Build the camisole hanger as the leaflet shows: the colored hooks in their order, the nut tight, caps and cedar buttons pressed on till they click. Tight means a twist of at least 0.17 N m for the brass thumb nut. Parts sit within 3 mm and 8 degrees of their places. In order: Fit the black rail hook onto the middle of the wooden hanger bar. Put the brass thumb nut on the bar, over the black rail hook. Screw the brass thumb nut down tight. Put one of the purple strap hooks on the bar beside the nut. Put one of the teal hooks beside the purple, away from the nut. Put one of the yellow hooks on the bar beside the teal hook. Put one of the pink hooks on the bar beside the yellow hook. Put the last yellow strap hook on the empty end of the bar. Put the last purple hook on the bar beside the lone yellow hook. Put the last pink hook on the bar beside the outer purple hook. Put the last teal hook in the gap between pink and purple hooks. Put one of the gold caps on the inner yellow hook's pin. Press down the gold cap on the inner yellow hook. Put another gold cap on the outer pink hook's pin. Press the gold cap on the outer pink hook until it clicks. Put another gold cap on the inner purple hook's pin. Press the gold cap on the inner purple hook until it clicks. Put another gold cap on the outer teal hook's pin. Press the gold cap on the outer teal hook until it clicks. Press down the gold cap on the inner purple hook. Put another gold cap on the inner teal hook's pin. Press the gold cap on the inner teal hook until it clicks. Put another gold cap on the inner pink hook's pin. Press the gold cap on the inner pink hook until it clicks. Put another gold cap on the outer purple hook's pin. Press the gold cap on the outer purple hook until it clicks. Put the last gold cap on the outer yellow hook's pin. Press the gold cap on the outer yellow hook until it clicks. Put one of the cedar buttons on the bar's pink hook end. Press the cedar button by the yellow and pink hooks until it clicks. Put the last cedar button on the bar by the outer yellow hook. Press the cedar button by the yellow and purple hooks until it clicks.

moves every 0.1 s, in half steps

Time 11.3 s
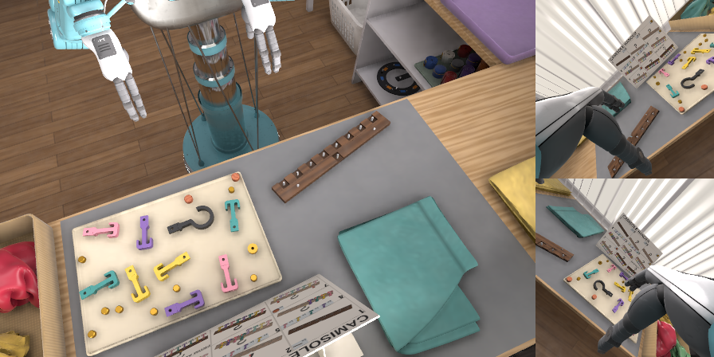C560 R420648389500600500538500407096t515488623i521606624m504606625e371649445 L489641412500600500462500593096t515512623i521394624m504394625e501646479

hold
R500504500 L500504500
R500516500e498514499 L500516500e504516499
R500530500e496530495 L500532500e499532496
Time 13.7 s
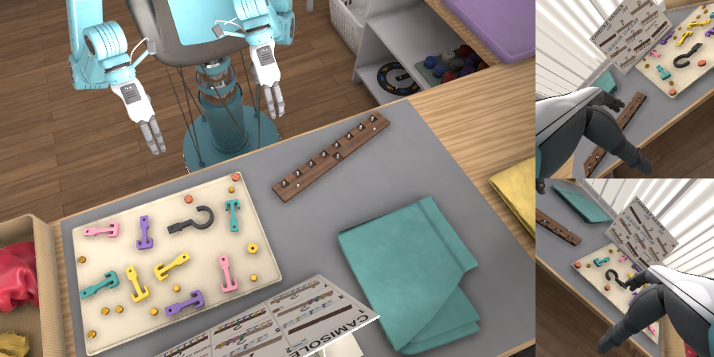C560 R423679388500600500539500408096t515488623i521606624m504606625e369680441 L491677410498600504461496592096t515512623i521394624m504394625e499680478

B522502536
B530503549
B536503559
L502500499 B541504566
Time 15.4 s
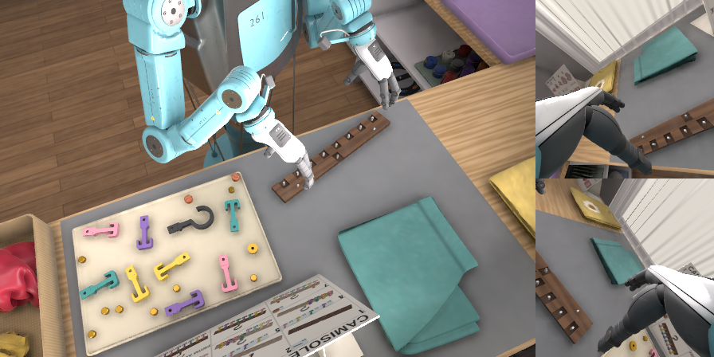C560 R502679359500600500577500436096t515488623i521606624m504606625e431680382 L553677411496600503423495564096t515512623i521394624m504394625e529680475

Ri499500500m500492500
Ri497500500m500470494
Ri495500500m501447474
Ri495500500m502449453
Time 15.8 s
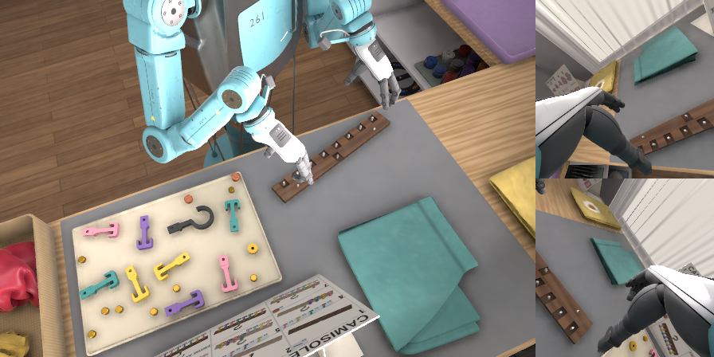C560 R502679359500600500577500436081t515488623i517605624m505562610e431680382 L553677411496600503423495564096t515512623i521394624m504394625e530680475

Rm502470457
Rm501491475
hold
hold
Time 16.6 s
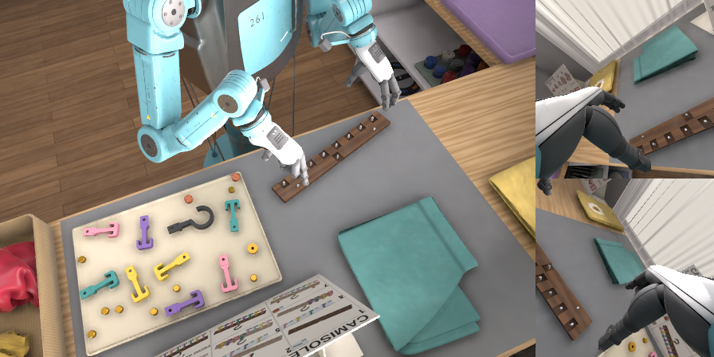C560 R500680359500600500581500441067t515490624i515600625m506544575e428679382 L554679411496600503424495565096t515509624i521396625m504395625e531680476

R478504496500478500500i500499501m500500499 L507516504500504500500e523504523
R476504496500474500500t500508502i500493502m500500498 L509518504499504498500t500500501i500501500m500502500
R474506495500468500500t500502501i499500500m500499500 L509520504498504499500
R471506494500464500500t500510502i500492502m500500498 L507520504498506501500i500499500m500502500
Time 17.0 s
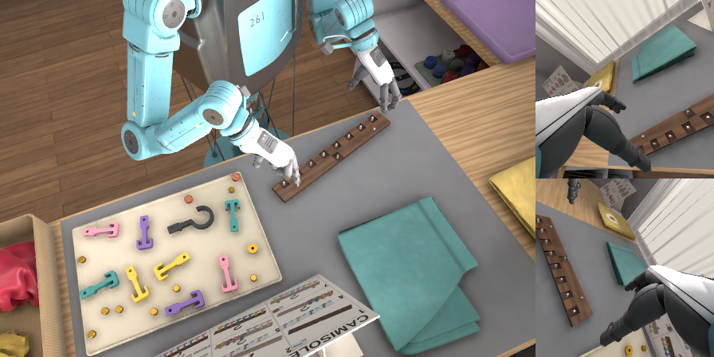C560 R495681358500600500591500459061t515495625i515597626m506544574e419677382 L556683412497600502426497567095t515509624i521401626m504397625e534681481

R471506492500462500500t500498499i500503499m500500501 L510522506500506500500t500499500i500498499e509506524
R468506490500462500500t499500500i501501500 L512524505499504498500t500498500m500502500
R466506491500462500500t500509501i500492501m500500499 L512524505499504498500t500496501e512504528
R464506491500462500500t500500499i500502499m500500501 L512524507500504500500t500499500i500501500
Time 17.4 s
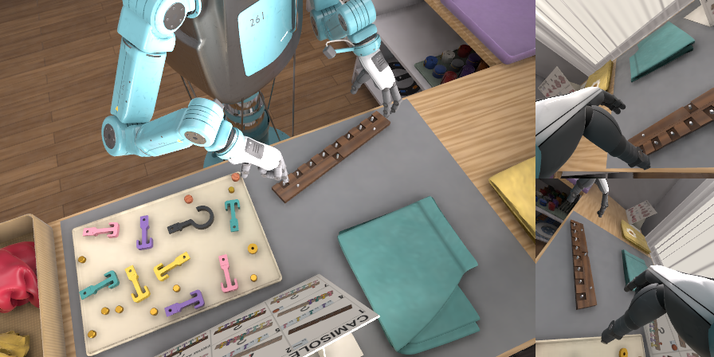C560 R488682356500600500599500487051t515501626i515591627m506544573e409672381 L558688413498600502429497570092t516506625i521399625m504399625e536682486

R462506490500462500500e468482498 L512526507500504500500m500501500e519502530
R459506489500462500500t500496498i500504498m500500501 L512526505498504499500e523502531
R457506489501462502500t500502499i500499499 L512526505498506499500t500496501i500503501m500502500
R455506488501462502500t500504500i500497500 L510528506t500498500i500502500m500502500e519498530
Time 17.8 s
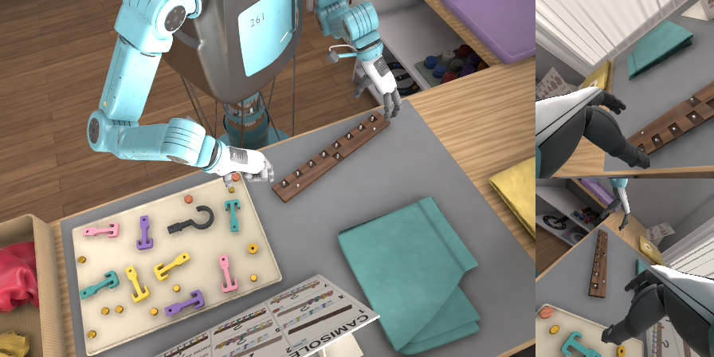C560 R479683354500600500599500515055t515500624i515594626m506544575e403668380 L561693414498600501431498573089t516505625i521401626m504401625e540683492

R454506486500462500500t500502500i500498500 L512526505500504500500t500494501i500503500
R455506488500462500500t500509501i500491501m500500498 L512526505500506500500t499500499i500500499m500502500e520496526
R455504488501462502500t500502500i500499500m500499500 L509526504t500498500i500501500m500502500
R454506486501462502500t500504500i500498500m500500501 L507522504498504499500t500492501i500505501m500504500
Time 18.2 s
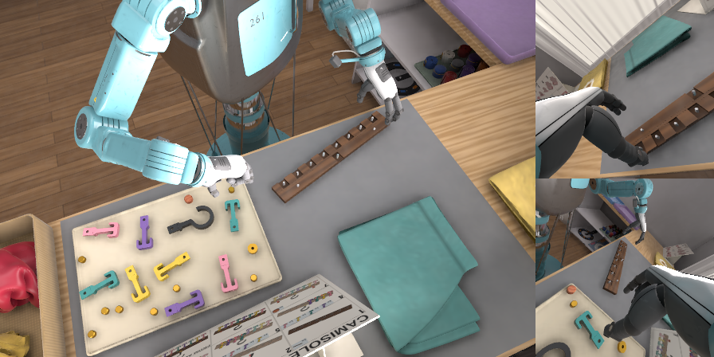C560 R469684351500600500591500542047t515505625i515590626m506543574e398664378 L563699415499600501433498575084t515502625i521403626m504403625e544682498

R453506488501462502500i500500499m500500501 L505522503498504499500t500498500i500502500m500501500
R454506490500462500500t500503500e474464482 L505522503499506498500t500501499m500501500
R455508488500460500500i500497500e469452478 L503520503t500500499i500499500m500501500
R457508487501462502500t500507500i500493500m500500499e472448475 L503518503500504500500t500502500i500499500
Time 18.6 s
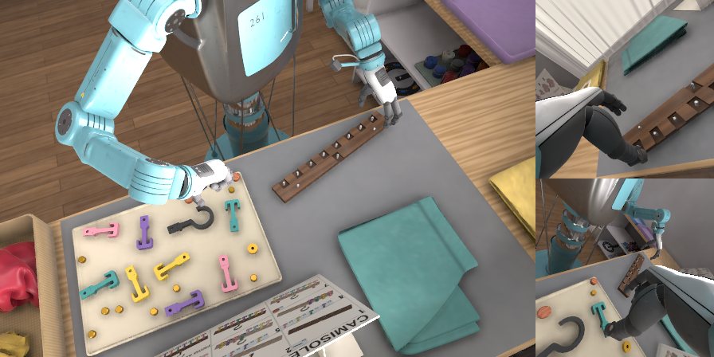C560 R459686349501600500575499566043t516507625i515587626m506544575e393657375 L564703415500600501436499577079t515499624i521405626m504405625e544682501

R457508489501462502500t501518499i501482500m500500497e478452475 L502516501500504500500t500501500i500501500
R459510489500462500500t500502500i500497500m501500500e480450474 L502514499498504501500t499500500m500502500
R464512489500462500500t500504499i500496499m500500499 L500512500t500497500i500499500m500501500
R466512491498462501500t499495500i499504500m500500502e494460477 L500510500499502498500t500490501i500503501m500503500
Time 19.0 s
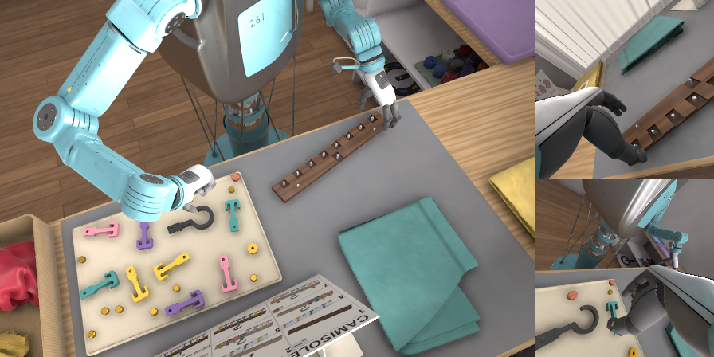C560 R452688347500600500556499583031t516515625i516579626m507544573e389647370 L564706415499600500438500578078t515499625i521406626m504406625e544683503

R466512491498462501500i499502500e492448473 Lt500498500i500501500m500501500
R468512490501462502500t500499500i500501500m500500501 L500502500500500500500t500503499
R473514493501462502500e504468476 Lt500505499m500499500
R478516494500462500500t500502500i500498500e506466476
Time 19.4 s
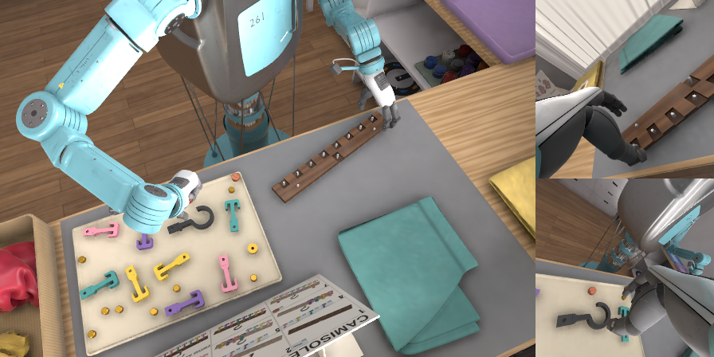C560 R445691345500600500527500596032t515514624i515579625m506544574e388638365 L564707416500600500438500579077t515499624i521407626m504407625e543683503

R478516496500460500500t500505500i500496500m500500499
R480516495500462500500t500502500i500498500m499500500
R482518495498462501500t500505500i500495500m500500499
R484520496498462501500t501511498i501489498m500500497e513464473
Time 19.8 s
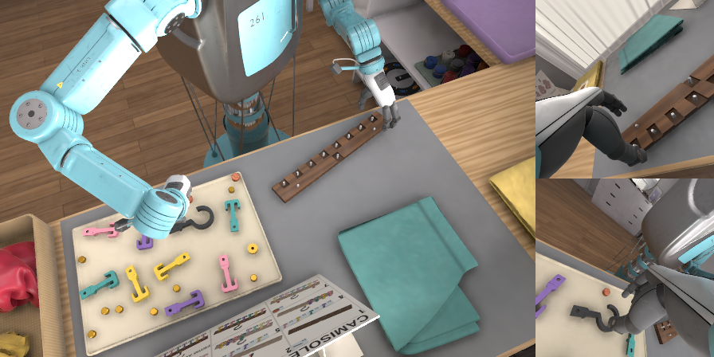C560 R441695344500600500499500600026t515519624i515575625m506544574e390633361 L564707415500600500438500579078t515499624i521407626m504407625e543683503

R489518497500462500500t500502500i500498500m501500500
R491518496500462500500t500508499i500492499m500500499
R493518498500466500500t499497501i499503501m500500502
R496518499500470500500t499499501i499500501
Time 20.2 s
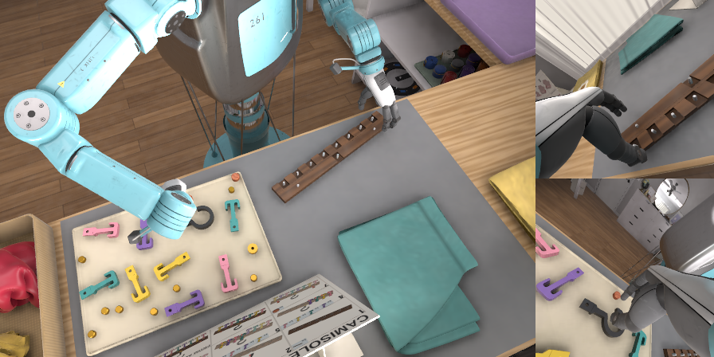C560 R439699343500600500473500596018t515524624i515570625m506543573e394627355 L564707415500600500438500579078t515499624i521407626m504407625e544683503

R498516499500476500500i500502501
R498516499500482500500t500501500i500498500
R498514501500488500500
R500512500500492500500
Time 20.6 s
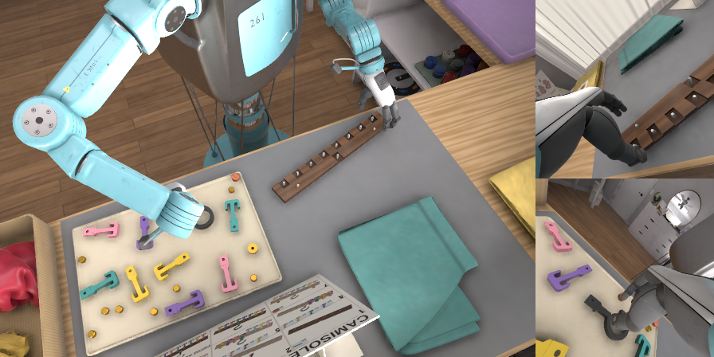C560 R438702343500600500461500592019t515523624i515570626m506543574e395630355 L564707415500600500438500579078t515499624i521407626m504407625e544683503

hold
hold
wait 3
R498500501
hold
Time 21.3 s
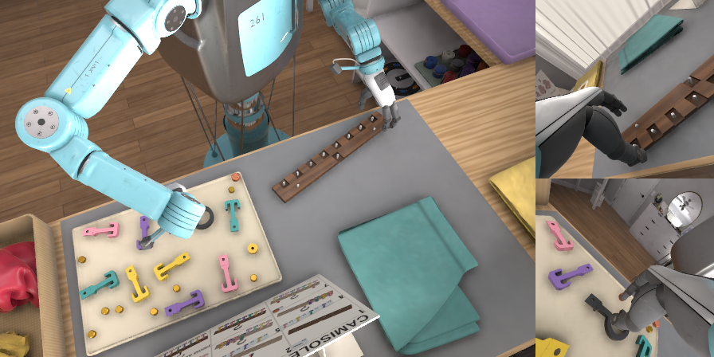C560 R438703343500600500460500592018t515524624i515570625m506543574e396631355 L564707415500600500438500579078t515499624i521407626m504407625e544683503

hold
hold
R500506500t500502500i500497500 L500504500i500501499m500501500
R498512499t500506499i500493499m500500499 L500508500t500499500
R498516499t500502500i500497500m500500501 L500512500i500501500
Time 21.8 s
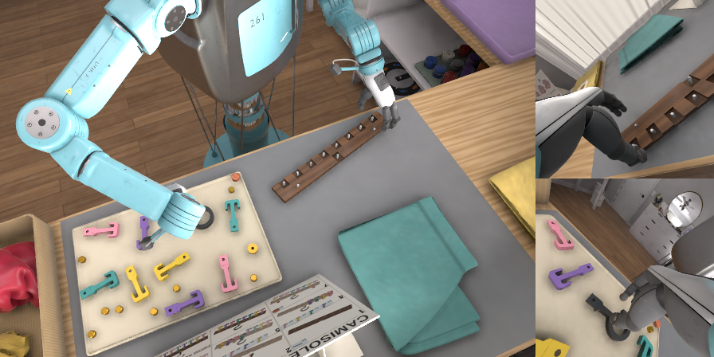C560 R438704343500600500460500592015t515526624i515567625m506543574e396632355 L564707415500600500438500579077t515499624i521408625m504407625e543683504

R498516499t501507499i501493499m500500498 L498514501t500498500i500501500
R498518499t500499500i500502500m500500501 L498518501m500501500
R499520498i500502500 L500518500t500498500i500501500
R499522498t499498501 L501518502t500499500i500501500m500502500
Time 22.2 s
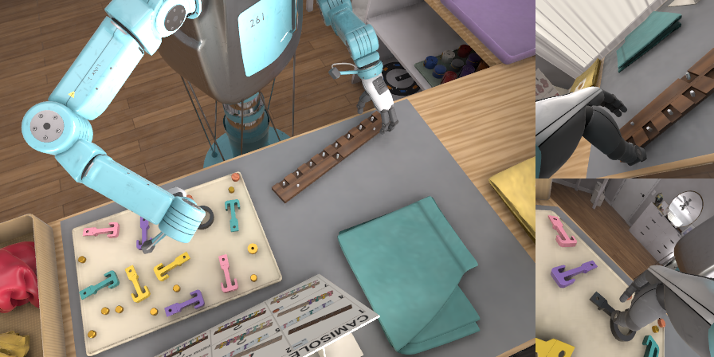C560 R437708343500600501460499592012t515528624i516565625m506543574e396635356 L564711415500600500438500579074t515498624i521409625m504408625e542683504

R498524499t500498500 L499518502t500499500m500502500
R498524501t500504499i500496499m500500499 L498520501
R499524498t500502500i499499500m500501500 L500520500t500499500i500501500m500501500
R501522498t500505499i500497499m500500499 L500516500m500501500
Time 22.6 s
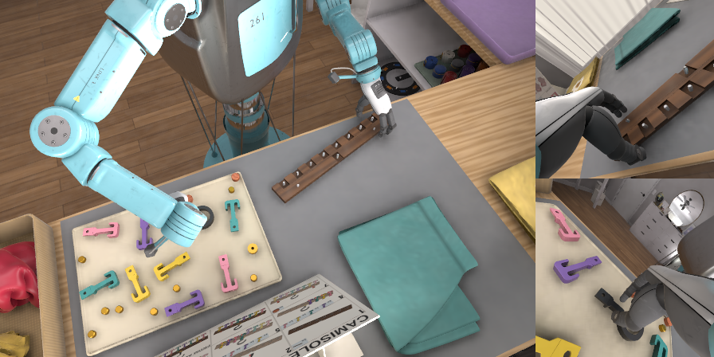C560 R437713343500600501460499592010t515529624i516564625m506544574e397639357 L564715416500600500438500579072t515497624i521410625m504410625e541684506

R500518500t501511498i501491498m500500497 L500514500
R500510500t501517495i502485495 L500508500
Rt501512497i502489497m500500497
Rt499491502i499508502m500500502
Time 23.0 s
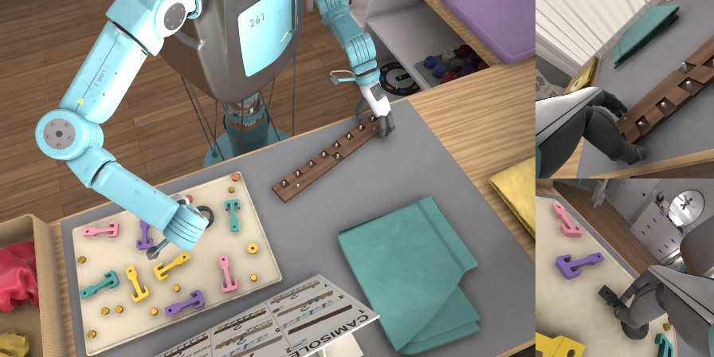C560 R437715342500600500460500592000t516537622i516558623m506544571e398641357 L564717416500600500438500579071t515496624i521410625m504410625e541684506

Rt499489503i499510503
Rt499498501i499503501m500500503 Lt500496500i500504500m500503500
Rt501516495i502485495m500500499 Lt500493500i500506500m500505500
Rt504531488i505471488m500500497 Li500506500m500505500
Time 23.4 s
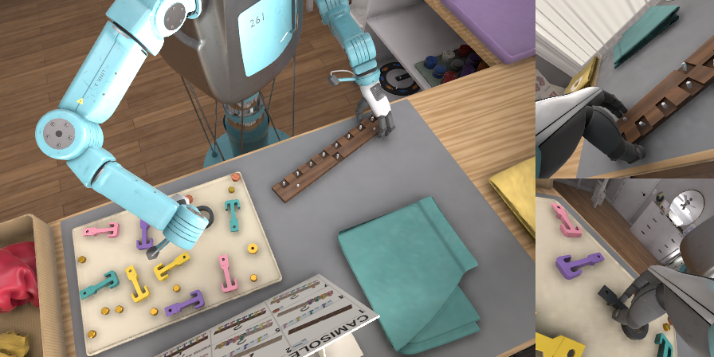C560 R437715342500600500460500592003t515534623i516560624m507543573e398641357 L564717416500600500438500579065t515493624i521414625m504413625e541684506

Rt504530487i505472487 Lt500494500i500506500m500505500
Rt504526488i505475488m500500497 Lt500495500i500505500m500505500
Rm500500497 Lt500495500i500505500m500505500
Rt504526487m500500497 Lt500496500i501500500m500505500
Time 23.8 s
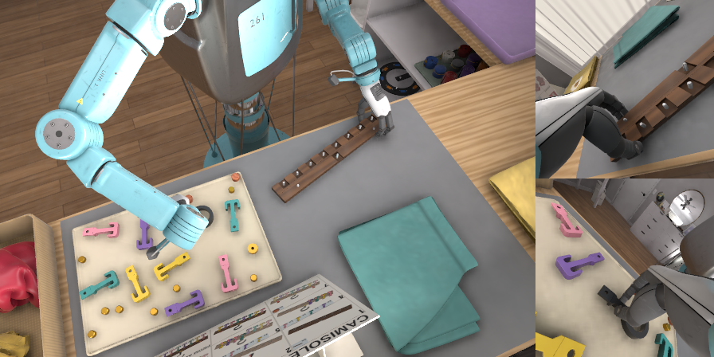C560 R437715342500600500460500592000t515538623i516557624m507544570e398641357 L564717416500600500438500579054t516488624i521419625m504418625e541684506

Rm500500497 Lt500499500i500501500m499500500
Lt500487499i500508499m500503499
Rm500500497 Lt501474496i499517498m500508498
Lt502466492i499522496m500512497
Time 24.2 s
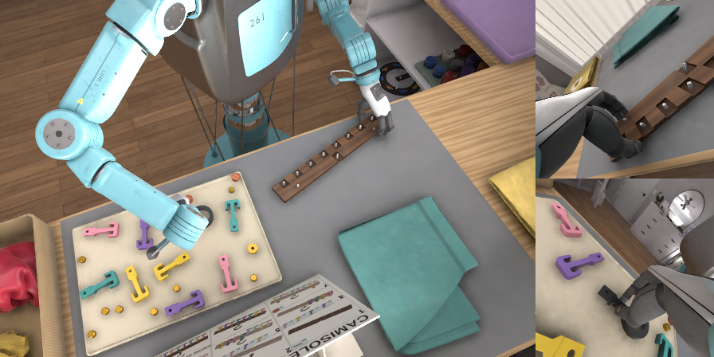C560 R437715342500600500460500592000t515538622i516558624m507544565e398641357 L564717416500600500438500579050t515486624i521420625m504420625e541684506

hold
Rt503525488i505474487m500501498 Lt503466491i500524495m500513497
hold
hold
R500494500 L501500498500502500500
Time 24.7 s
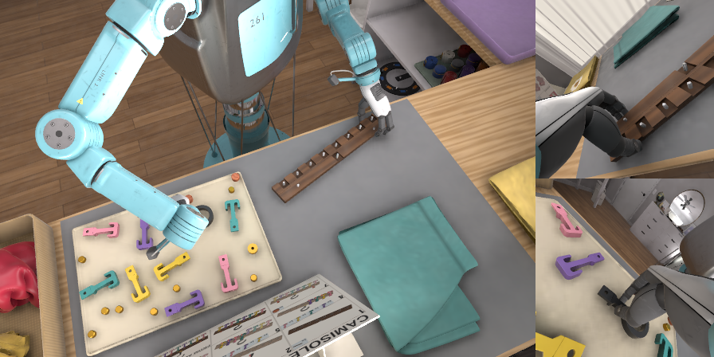C560 R437715342500600500460500592000t515538622i517558624m507545563e398641357 L564717416500600500438500579050t515485624i521421625m504420625e541684506

R501488502 L502500493
R502484501 L504500491500504500500
R504484501 L501500489500506500500
R507482502 L503500487500508500500
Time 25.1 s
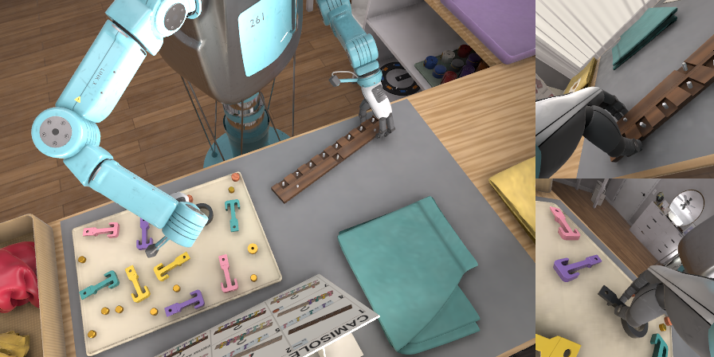C560 R438712343500600500460500592000t515538622i517558624m507545563e397639357 L564717414500600500440500580050t516485624i521421625m504420625e542683505

R511480503500504500500 L502500485500508500500
R516478504500508500500 L504500484500508500500
R518478505500512500500 L504500484498508501500
R525478508500518500500 L503500482498510501500
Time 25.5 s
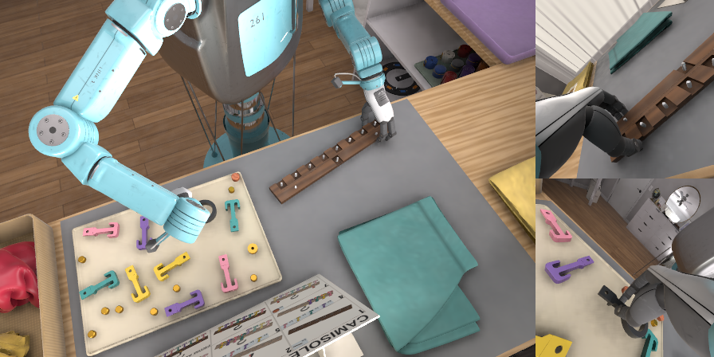C560 R441708343500600500465500594000t515538622i517558624m507545563e397637356 L565717411500600500445500584050t516485624i521421625m504420625e544683502

R530478510500524500500 L503500482500510500500
R536480511500528500500 L505500480500508500500
R541480513502528499500 L505500480500508500500
R546482516502528499500 L503500482500508500500
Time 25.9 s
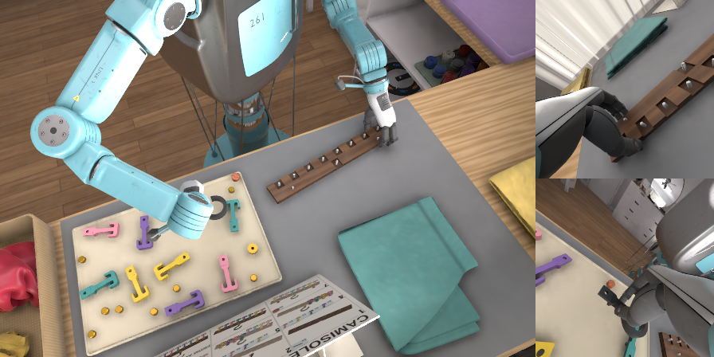C560 R448703346500600500483500599000t515538622i517558624m507545563e398639356 L566717407500600500451500587050t516485625i521421625m504420625e546682499

R552482516500530500500 L503500482500508500500
R559484519500530500500 L505500482500508500500
R566486521499530498500 L505500482500508500500
R570488522499530498500 L504500484500508500500
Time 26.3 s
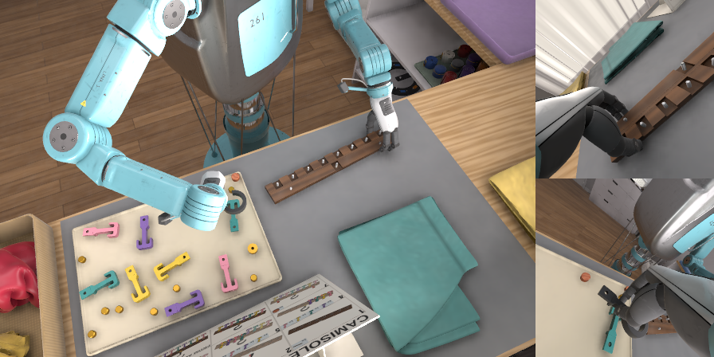C560 R459700349499600500503500600000t515538622i517558624m507545563e402644356 L567717403500600500455499589049t516485625i521421625m504420625e548680496

R573488523500528500500 L503500487499510498500
R577490524500528500500 L503500487498510501500t501466490
R580492525499530498500 L503500489498508501500
R580494527501530498500 L504500491
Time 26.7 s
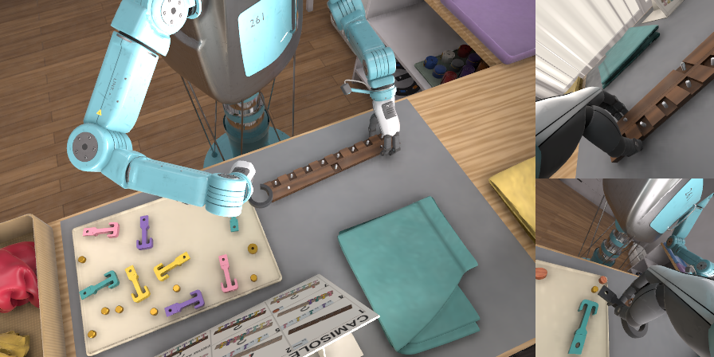C560 R477698355499600500527500596000t515538622i517558624m507545563e410651356 L567717400500600500461500592049t517485624i521421625m504421625e550679494

R582496527501530498500 L502500491500504500500
R585498528500530500500
R587500528500528500500
R584502526499528498500
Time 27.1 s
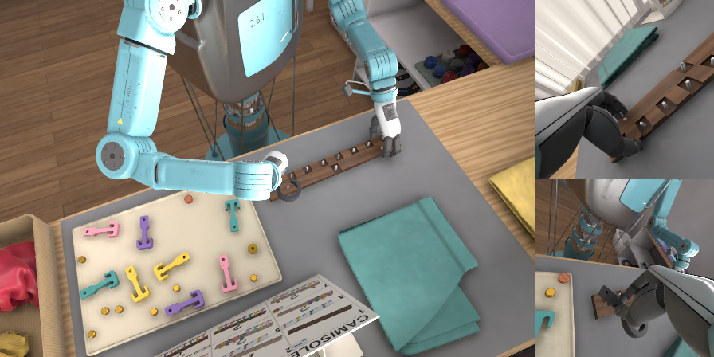C560 R495697360499600500547500588000t515538622i517558624m507545563e421659357 L568717399500600500463500593049t516485624i521421625m504420625e550679493

R580504525499530498500
R577506524499530498500t505525488 Lt500466491i499524495m501512498
R575510523499530498500
R570510522499530498500
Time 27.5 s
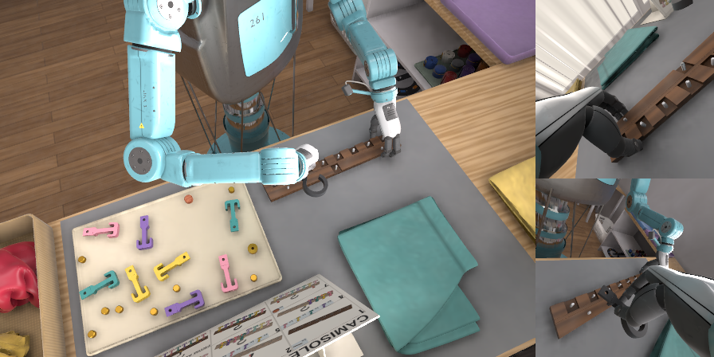C560 R512699365500600500565500576000t515538622i517558624m507545563e432664359 L568717399500600500463500593049t516485624i521421625m504420625e550679493

R566510521500528500500
R561512518500528500500
R556514515499530498500
R550514515499530498500
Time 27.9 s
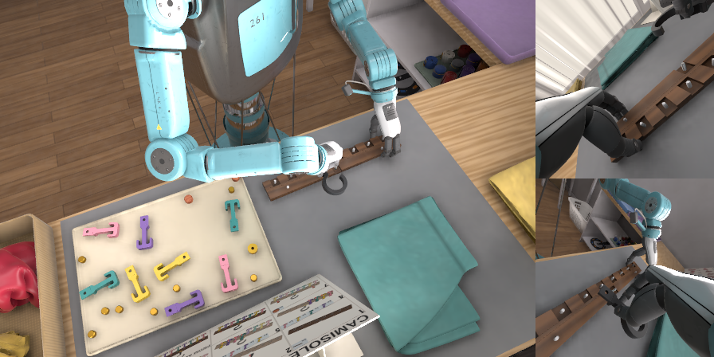C560 R526701369500600500580500560000t515538622i517558624m507545563e440669363 L568717399500600500463500593050t516485624i521421625m504420625e550679493

R543516513499528498500
R537516513499528498500
R530516512500526500500e516518529
R526516509500520500500
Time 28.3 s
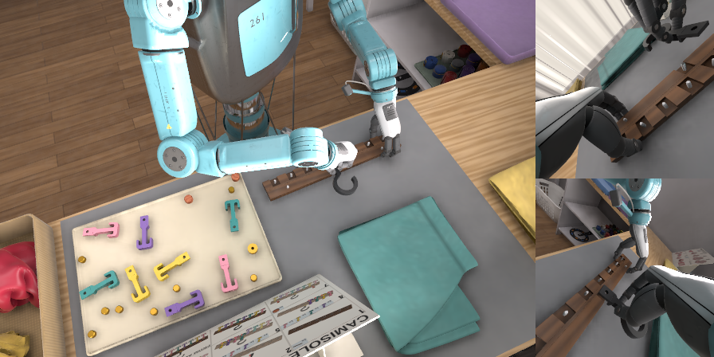C560 R534705372500600501591500542000t516538622i517558624m507545563e445672368 L568717399500600500463500593050t516485624i521421625m504420625e550679493

R522516506499516498500
R516518506498510499500
R512516505498506501500
R509514504500502500500
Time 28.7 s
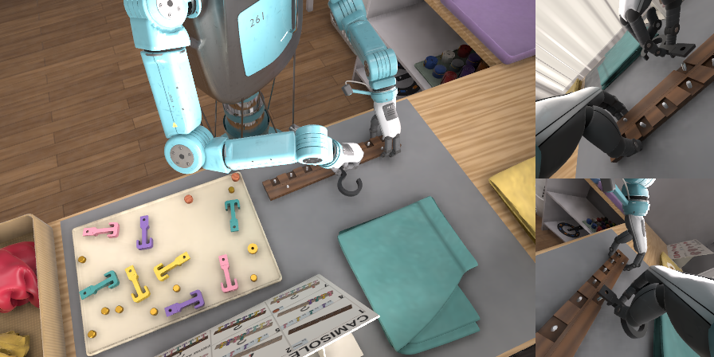C560 R538708373500600500594500535000t516538622i517558624m507545563e447674371 L568717399500600500463500593050t516485624i521421625m504420625e550679493

R506512500
R502512499
R502510499
hold
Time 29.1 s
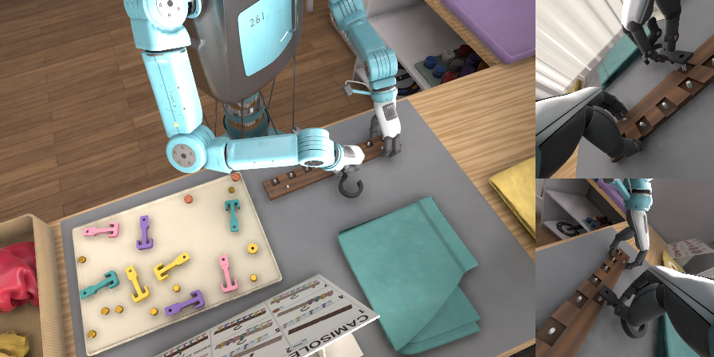C560 R539711373500600500594500534000t516538622i517558624m507545563e448675372 L568717399500600500463500593050t516485624i521421625m504420625e550679493

R500502500
hold
hold
R500502500499500498500
R500504500
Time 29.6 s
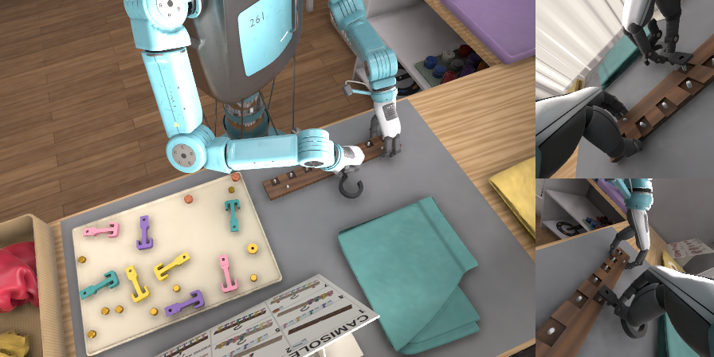C560 R539711373501600500594499535000t516538622i517558624m507545563e447675372 L568717399500600500463500593050t516485624i521421625m504420625e550679493

R499504498499500496500
R499504498
R499506498499500496500
R499506498
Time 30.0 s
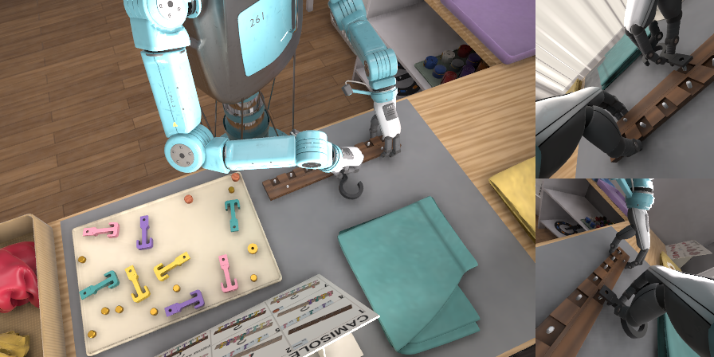C560 R539712373503600499594497535000t516538622i517558624m507545563e446675372 L568717399500600500463500593050t516485624i521421625m504420625e550679493

R499508498499500498500
R500508500
R500508500
R500508500
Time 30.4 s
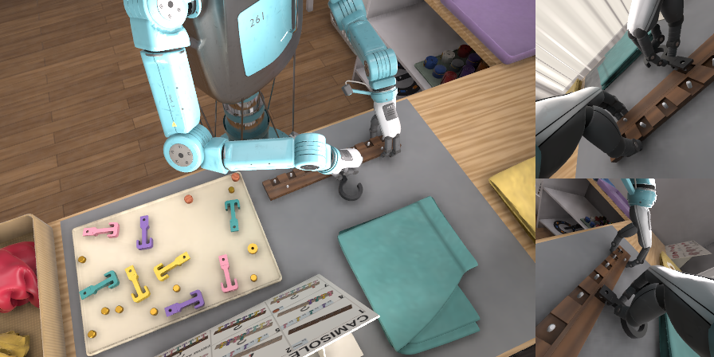C560 R539714373504600499594497535000t516538622i517558624m507545563e446675373 L568717399500600500463500593050t516485624i521421625m504420625e550679493

R500508500
R499508502
R501508502
R500508500
